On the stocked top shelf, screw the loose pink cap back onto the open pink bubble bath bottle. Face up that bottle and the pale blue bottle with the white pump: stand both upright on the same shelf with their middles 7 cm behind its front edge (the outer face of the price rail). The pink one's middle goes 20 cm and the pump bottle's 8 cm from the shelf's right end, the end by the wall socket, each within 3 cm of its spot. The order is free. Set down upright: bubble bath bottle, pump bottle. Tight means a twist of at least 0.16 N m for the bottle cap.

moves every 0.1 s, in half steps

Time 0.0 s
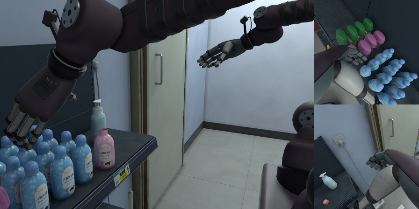C515 R552526510425562477471501596114t515476637i521609641m504609641r487610636l472611618e655480425 L441540386481568571568457560114t515524637i521391641m504391641r487390636l472389618e553476321

R502498499 L502498499
R502494499 L502492499
R502480499e500482500 L502478499e500482500
R502462499e500464500 L502460499e500464500
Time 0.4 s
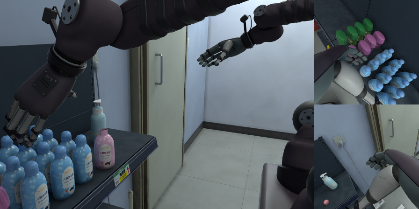C515 R552524510425562477471501596114t515476637i521609641m504609641r487610636l472611618e655479425 L441538386481568571568457560114t515524637i521391641m504391641r487390636l472389618e554476321

R502446499e500450500 L502446499e500450500
R502440499e499448498 L502442499e500448500
R502442499e499448498 L500444500e500450500
R502452499e500450500 L502452499e498450501
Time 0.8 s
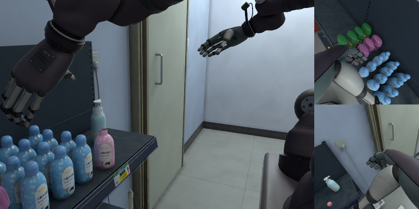C515 R552514510425562477471501596114t515476637i521609641m504609641r487610636l472611618e655470425 L441527386481568571568457560114t515524637i521391641m504391641r487390636l472389618e554467321

R500470500e502460503 L502470499e498460501
Re502478503
R502498499
hold
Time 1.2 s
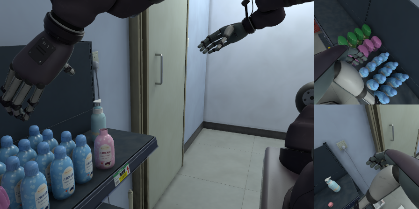C515 R552512510425562477471501596114t515476637i521609641m504609641r487610636l472611618e655465425 L441525386481568571568457560114t515524637i521391641m504391641r487390636l472389618e553461321

hold
hold
hold
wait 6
Le495502491
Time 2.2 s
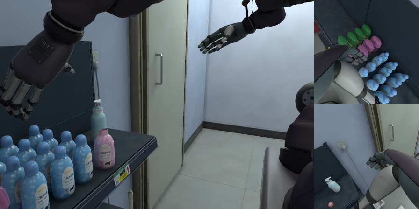C515 R552511510425562477471501596114t515476637i521609641m504609641r487610636l472611618e655465425 L441525386481568571568457560114t515524637i521391641m504391641r487390636l472389618e553462321

hold
hold
hold
hold
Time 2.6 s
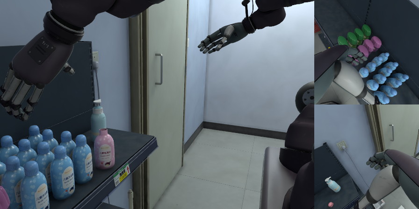C515 R552511510425562477471501596114t515476637i521609641m504609641r487610636l472611618e655465425 L441525386481568571568457560114t515524637i521391641m504391641r487390636l472389618e553462320

Le496504493
hold
hold
Le496504489
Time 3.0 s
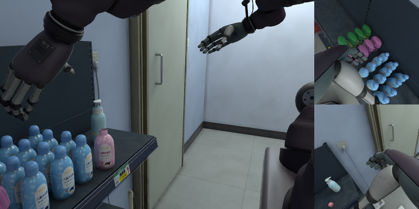C515 R552511510425562477471501596114t515476637i521609641m504609641r487610636l472611618e655465425 L441525386481568571568457560114t515524637i521391641m504391640r487390636l472389618e553462319

hold
hold
Le492506486
R499500498t500505502i500494500m500494500r500494500l501496502 L501500502t500495502i500506500m500506500r500506500l500504502
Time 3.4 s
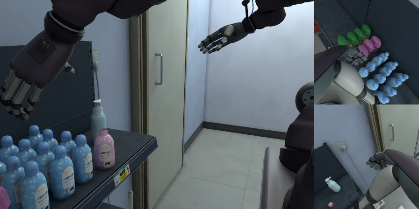C515 R552511510425562477471501596114t515476637i521609641m504609641r487610636l472611618e655465425 L441525386481568571568457560114t515524637i521391641m504391640r487390636l472389618e552463318

R485508495503494498500t500511502i500488500m500488500r500488500l501490503 L504508502509506499500t500489502i500512500m500512500r500512500l501510503
R468516488509486495500t500511502i500488500m500488500r500488500l500490502 L511516512519514501500t500489502i500512500m500512500r500512500
R437534479517472490500t500513500i500488500m500488500r500488500l500488500 L522534522536524502500t500495501i500502500m500502500l500506500e507502492
R410548469523460487500t500512500i500488500m500488500r500488500l500490499 L528550532551530505500t500488502i500507500m500504500r500504500l500504499e488516468
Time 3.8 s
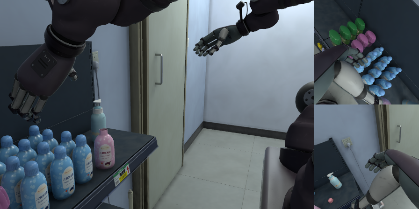C515 R544516507430566473460495592087t515491640i521593641m504594641r488594636l473596621e654464430 L444529390489557582574450545097t515513640i521401641m504401641r488403636l473400621e552463316

R389560460528452484500t500511500i500488500m500488500r500488500l500489500 L533562537561528509500t500495501i500503500m500502500r500502500e464540430
R379564454530450485500t500511500i500489500m500488500r500488500l500489500 L535564540566522510500t500487501i500508500m500505500l500501500
R375566452532448484500t500507500i500497500m500498500r500494500l500494500 L540564542564512511500t500504498i500499500m500501500
R375566452532448484500t500503500i500496500m500496500r500496500l500497500 L543566547563502512500t500499500i500503500m500502500
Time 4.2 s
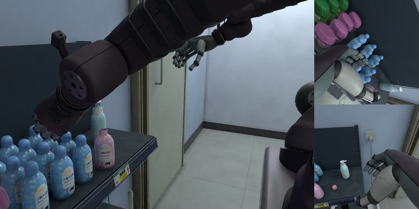C515 R526527499445577467435486575064t515503640i521582641m504582641r488581636l473584621e645462448 L449538397497525597581444517082t515503641i521408641m504405641r488404636l473402621e544473301

R376566454532448484500i500498500m500499500l500498500 L548566551557492511500t500508499i500497500m500499500
R378568453532448484500t500510500i500492499m500495499 L552566553553484511500t500504499m500499500
R377568451532448484500t500501500i500499500m500498500 L554564554544474509500m500499500
R377568451532448484500t500505500i500497500m500497500 L554564554537466509500
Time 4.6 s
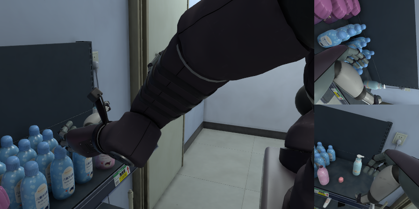C515 R502542489468590470411482542055t515508640i521577640m504579640r488580636l473583621e623461462 L458549409485488598585448507091t515510640i521405641m504405641r488404636l473402621e529488293

R376568449530448485500t500496500i500503501m500501501 L554562554527456507500
R377568451530448485500i500502500m500501500 L554562554517450506500e376588581
R378566448532448484500 L554558554506444506500e373594617
R380568449532448484500 L555556556494442506500e380608648
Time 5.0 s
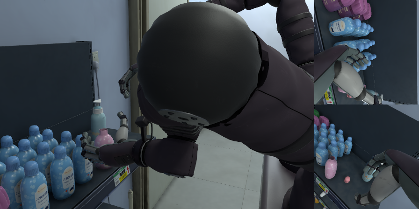C515 R480555480486597481401487506059t515505640i521579641m504580640r488580636l473583621e597466468 L465560418457478587582451528091t515511639i521405641m504405641r488405636l473402621e507503306

R381568446532448484500 L556554558484438505500
R389568451529452486500 L555552556477440504500
R419558464522464490500 L546540547474450503500
R453546479513480495500 L535530537476462502500e484540641
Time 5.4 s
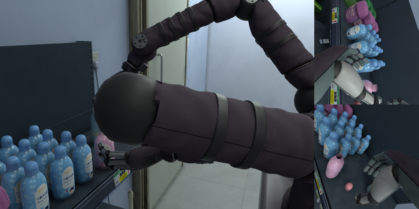C515 R463566472498600494402497479060t515505640i521580641m504580640r488580636l473583621e573476467 L472569426432487572570458558091t515511639i521405641m504405641r488405636l473402621e491522337

R474536487508488498500 L529522530480470502500e513480638
R481536490506492499500 L524518525482474501500e542430649
R482538492506492499500 L519514526480474502500e560418648
R487552494504494500500 L520518530471468503500e576434655
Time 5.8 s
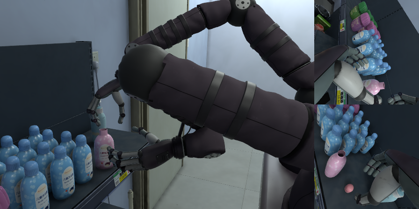C515 R458574470500600500404500471060t515505640i521580641m504580640r488580636l473583621e566480467 L476574431419497559557470576091t515511639i521405641m504405641r488405636l473402621e496514363

R494564494 L526524538463460503500e590458663
R501572497 L526528545458458503500e598478658
R502560499500500500500 L512532549458462503500e590498633
R502544499 L493532543464470502500e570514598
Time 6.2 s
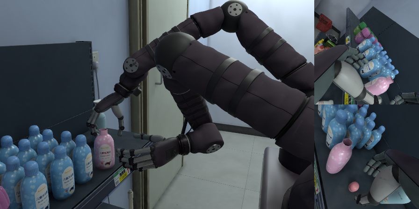C515 R458586470500600500404500471060t515505640i521580641m504580640r488580636l473583621e561485468 L479581438407508537537494593091t515511639i521405641m504405641r488405636l473402621e511509391

R501522497 L479526531477482500500e550512563
L476516518e532502535
L483506507497498499500e516498516
L494500501
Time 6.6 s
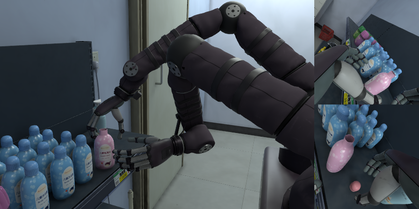C515 R458588470500600500404500471060t515505640i521580641m504580640r488580636l473583621e560486468 L475584441405510531531500595091t515511639i521405641m504405641r488405636l473402621e518510400

hold
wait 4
R502496496
L502496496
R501496495
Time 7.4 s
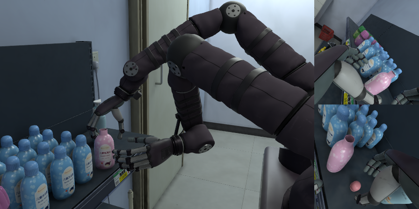C515 R458588470500600500404500471060t515505640i521580641m504580640r488580636l473583621e560486468 L475584441405511531531500595091t515511639i521405641m504405641r488405636l473402621e518510400

hold
hold
hold
R502504499t500505500i500495500m500495500r500495500l500495500 L493500500t500494500i500505500m500505500r500505500l500505500
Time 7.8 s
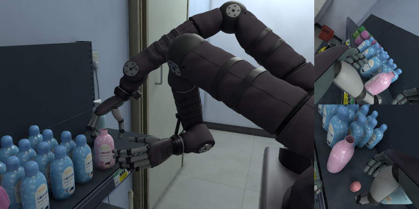C515 R458588470500600500404500471059t515505640i521580641m504580640r488580636l473582621e560486468 L475584441405511531531500595091t515511639i521405641m504405641r488405636l473402621e518510400

R503512498 L481502504e508498507
R503524498i500495500m500495500r500495500l500495500 L463506512t500494500i500505500m500505500r500505500l500505500e520496514
R503536498i500497500m500497500r500497500 L450506517t500496500i500505500m500505500r500505500l500505500e525496520
R502542499 L440506521i500501500m500501500e513506515
